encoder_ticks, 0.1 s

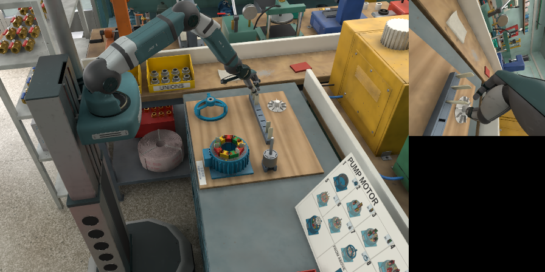R joints -30 67 80 -13 -42, 665 334 119, 43 -22 -88, 46 89 0, 11, tips 15 29 124, 15 66 126, 6 44 74. Torso joints 859. Base. Camera 250 -994 1113, 9 73 -68, 99 -15 -4
1709,2815,2961,1897,1566,11,15,29,124,15,66,126,6,44,74,859,0,0,2048

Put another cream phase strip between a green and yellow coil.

1709,2828,2950,1894,1566,11,15,29,124,15,65,125,6,43,74,859,0,0,2048
